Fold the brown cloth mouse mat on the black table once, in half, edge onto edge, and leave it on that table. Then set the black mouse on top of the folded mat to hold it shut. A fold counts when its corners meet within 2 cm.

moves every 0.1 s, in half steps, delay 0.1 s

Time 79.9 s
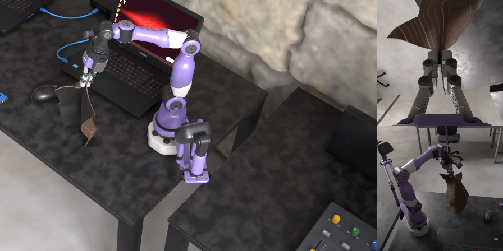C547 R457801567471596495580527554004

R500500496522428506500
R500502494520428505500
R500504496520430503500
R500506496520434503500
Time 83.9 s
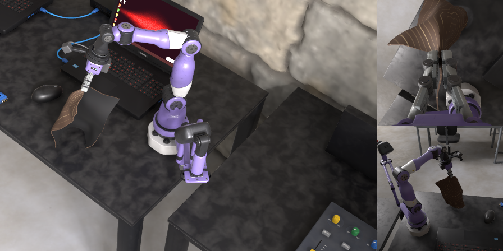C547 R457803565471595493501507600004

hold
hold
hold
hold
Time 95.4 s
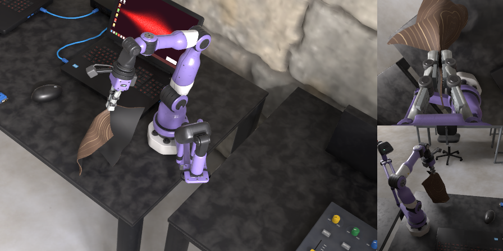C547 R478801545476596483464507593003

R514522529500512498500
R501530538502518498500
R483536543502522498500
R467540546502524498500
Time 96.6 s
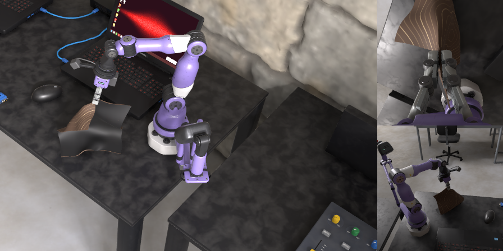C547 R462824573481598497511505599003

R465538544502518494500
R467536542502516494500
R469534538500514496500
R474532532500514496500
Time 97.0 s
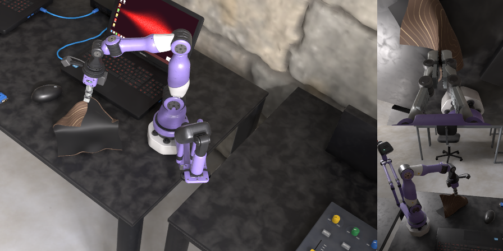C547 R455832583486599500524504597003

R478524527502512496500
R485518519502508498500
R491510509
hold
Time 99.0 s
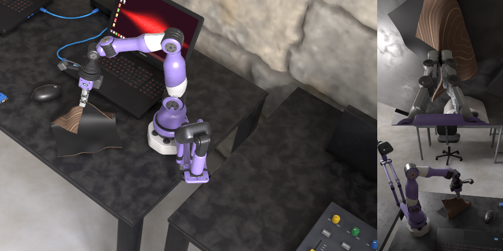C547 R454838580484598488518515597003

R517514457491488509500
R513514461493490510500
R510512471494492506500
R507508480496494504500
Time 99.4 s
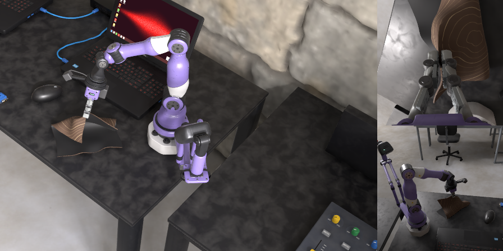C547 R457841570478596481509522597003

R505504488498496502500
hold
hold
hold
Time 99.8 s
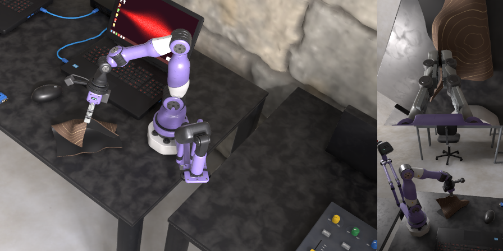C547 R458842568478595479506523597003

hold
hold
R504508504500500498500
R509516509500502496500
R515524513501506492500
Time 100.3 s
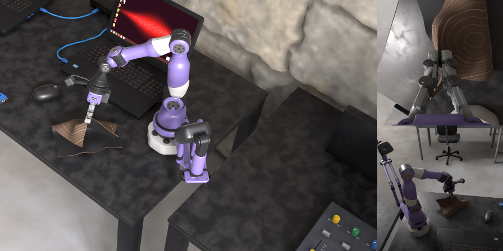C547 R459844569479595479507523597003

R519528515501506490500
R521530516503506490500
R523532516505506490500
R521530516505506492500
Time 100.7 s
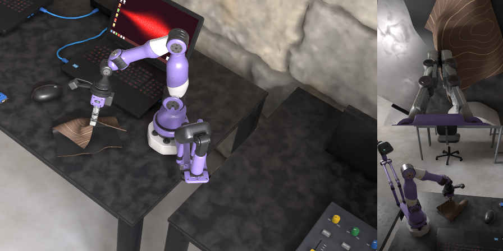C547 R464851573485597482514520597003

R519526515505506492500
R515522513502506494500
R511516509502504496500
R506508504
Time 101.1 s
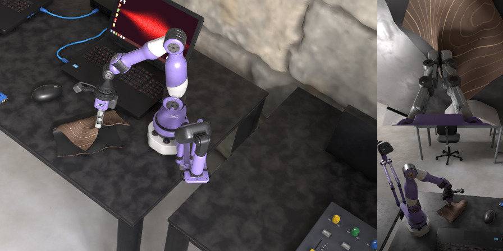C547 R467856576488598484518518597003

hold
hold
hold
R496506498504498498500
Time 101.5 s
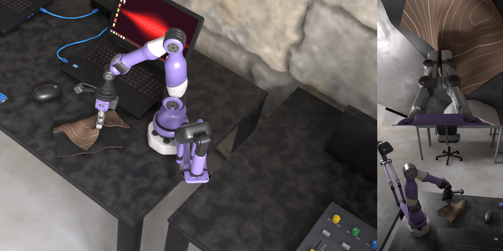C547 R467856576489598485518517597003

R492514495508498499500
R489520491512496497500
R485524489516494497500
R481520485518494497500
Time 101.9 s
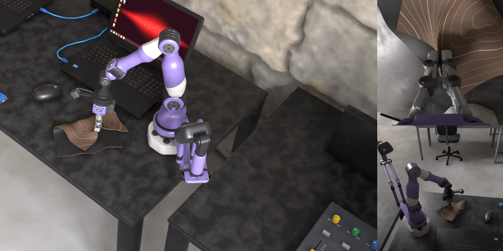C547 R465860574491599493515508599003

R479516482516494497500
R477514480516494499500
R475512478516494499500
R480510474516494499500
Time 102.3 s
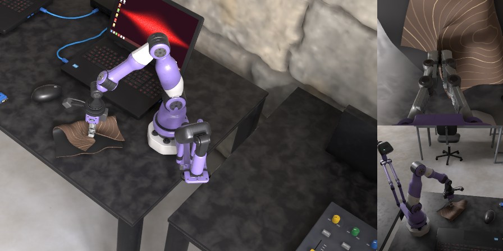C547 R460863570493600506511494599003

R484510473516494499500
R488508473516496499500
R492508473516498501500
R496506478514498501500
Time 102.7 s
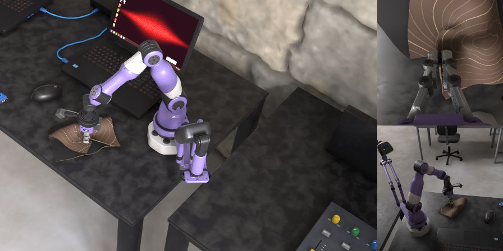C547 R457864564493598520508481598004

R499504482510498499500
hold
hold
hold
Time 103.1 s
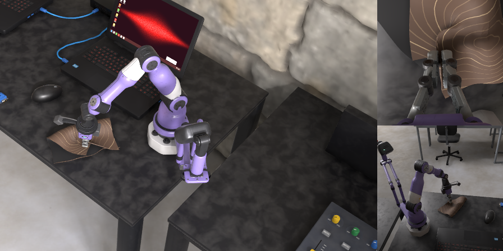C547 R457865561493597524507476597004

hold
R504490502492500501500
R510478507486502503500
R513466513480504503500
R513458519476504504500
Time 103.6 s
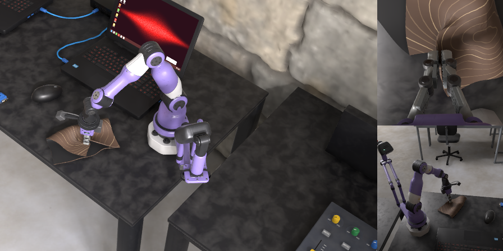C547 R458860563491598515509486599003

R506450525476506504500
R500446528478508504500
R491446535482508503500
R485448541486508501500
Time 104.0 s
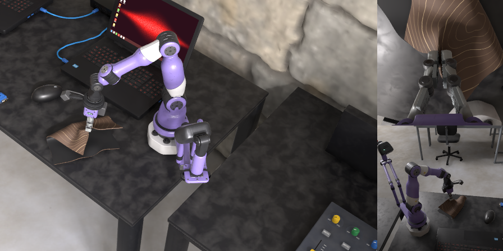C547 R458848569488599499514503599003

R479452547488510501500
R474456552488512501500
R474464560490516497500
R473472566492520495500
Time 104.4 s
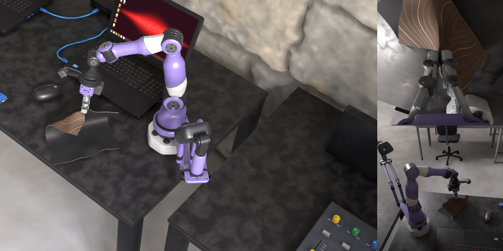C547 R453839581488599490523512596003

R471480568494520494500
R471486570494520494500
R473494572496518496500
R475500568498516496500
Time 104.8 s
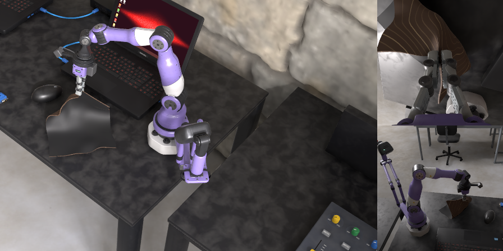C547 R447835597491599487538515591003

R476504562500514496500
R476506552500510498500
R478504523502506502500
R481500491504502506500
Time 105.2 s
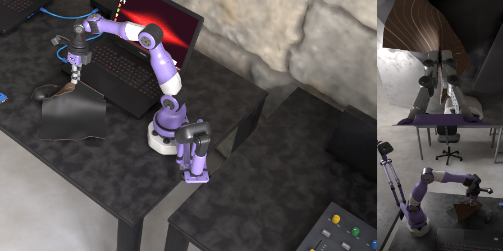C547 R442836607492599487545515588003

R486496465504498506500
R494494447503496508500
R496494440503496508500
R498496438501494508500
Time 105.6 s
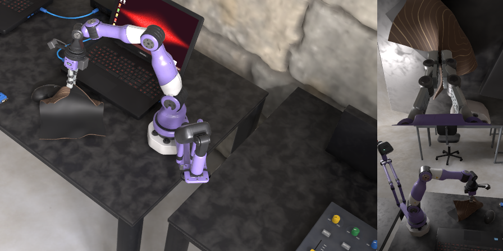C547 R440835597486599491542514590003

R497498436501494508500
R497502436503496508500
R498508438503496508500
R498512444501496508500
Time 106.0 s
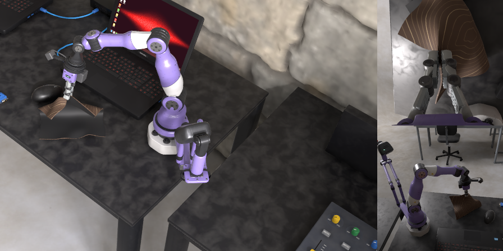C547 R440836583480598493538514592003

R500514450502496506500
R499512456502496504500
R498510468500496504500
R500508478
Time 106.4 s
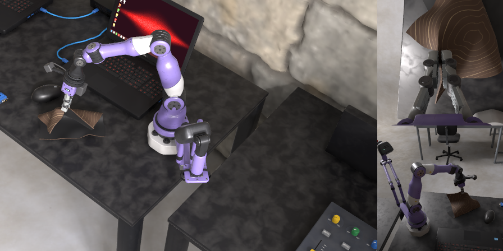C547 R439838573477597493534515593003

R501504488500500502500
hold
hold
hold
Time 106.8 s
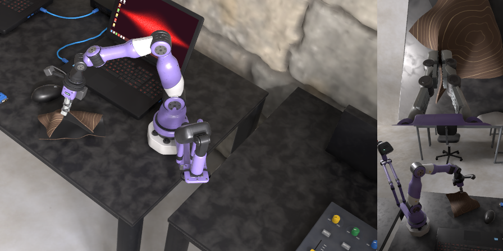C547 R440839572476597493534515593003

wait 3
R492504499502506500500
R484508499504516500500
R480514499504522500500
R478520498506526502500
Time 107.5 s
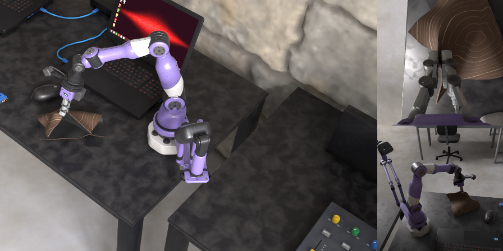C547 R437840572476597497542513590003

R480524503506524504500
R486526505504520504500
R490522505504514502500
R494516506502508502500
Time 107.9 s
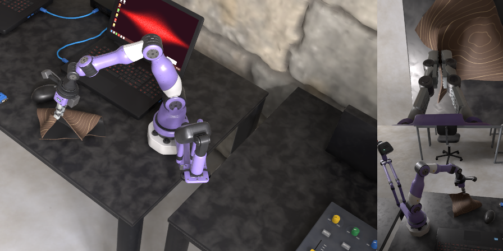C547 R433846572474596505556511582003

hold
R500502500500502500500
hold
hold
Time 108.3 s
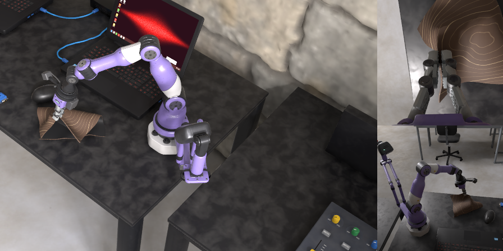C547 R433847573473596506558511581003

R498506502
R496514504
R496520504
R498524502500498498500
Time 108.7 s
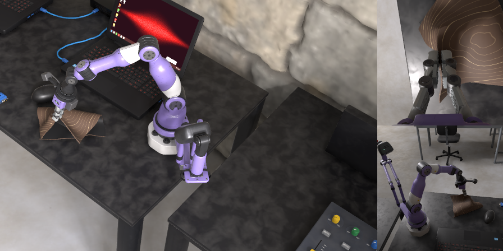C547 R432849573474596506558511581003

R506524500504494494500
R514522499507488490500
R518522497507484486500
R520522495507482482500
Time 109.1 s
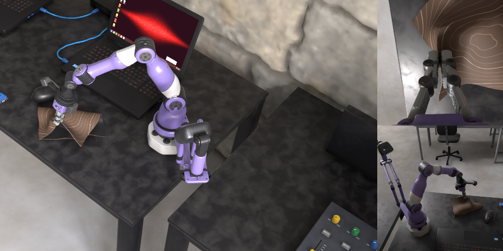C547 R434855573478597507553505585003

R521522493509480481500
R519522493512478479500
R513516493511480481500
R508510495509486487500
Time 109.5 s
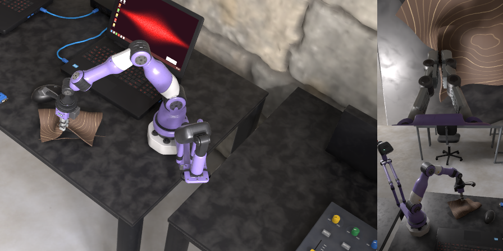C547 R438859572492599513539491592003

R504504498505492492500
R502502500
hold
hold
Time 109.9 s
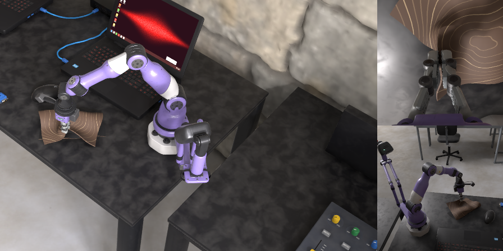C547 R439860571496599515534487593003

R496494502495508508500
R490488503491516515500
R484482505489520519500
R479476509488524523500
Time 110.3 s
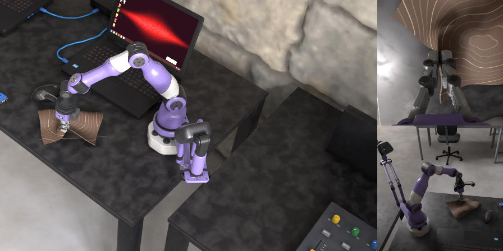C547 R438859572489599512542494591003

R475470510488524521500
R475466510491520519500
R483462513493514514500
R491460513495510508500
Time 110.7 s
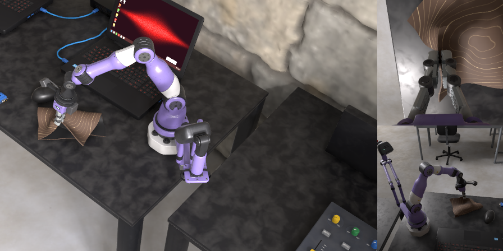C547 R433852574476597507556508583003

R495462518
R496468522
R494482526
R488494525
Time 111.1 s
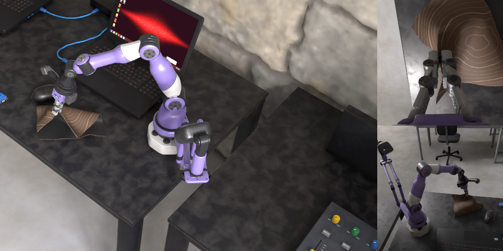C547 R431844578474596506558511581003

R491508511
R498516494500500502500
R503516488
R503512490
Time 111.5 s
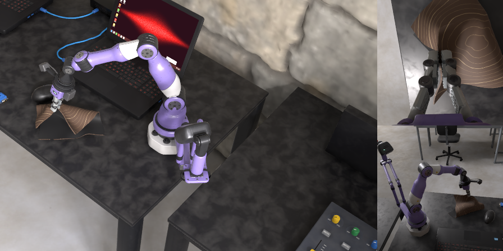C547 R430846580473596506558511581003

hold
hold
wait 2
R498506500
R494514502
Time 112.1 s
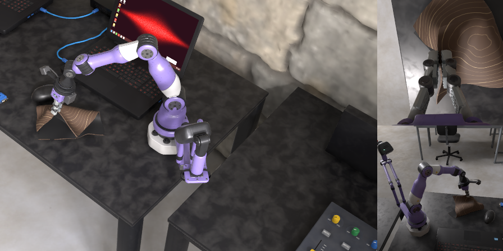C547 R430847579473596506558511581003

R494520504
R496522504
R500524502498492496500
R506522502497482490500
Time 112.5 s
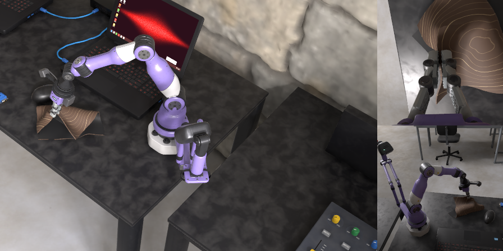C547 R429852579474596505557511581003

R516520503495476486500
R522516504495472484500
R524514502495468482500
R522514502495468480500
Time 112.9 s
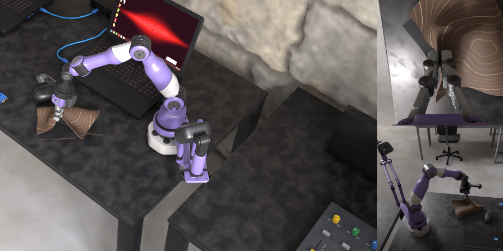C547 R433856580485599498541508591003

R518514501495470480500
R518512499495472482500
R514508501497476486500
R510506501499482490500
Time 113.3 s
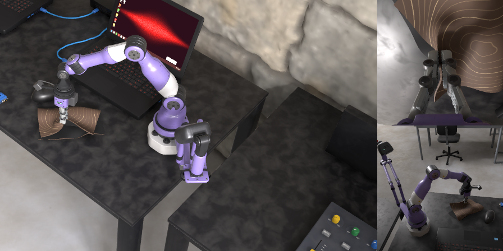C547 R437859580500600493521507598003

R506504500498490494500
hold
hold
hold
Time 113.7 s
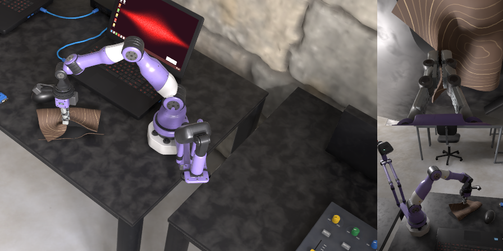C547 R438859580504600493515507599003

hold
hold
R494496500502510506500
R488492499501520512500
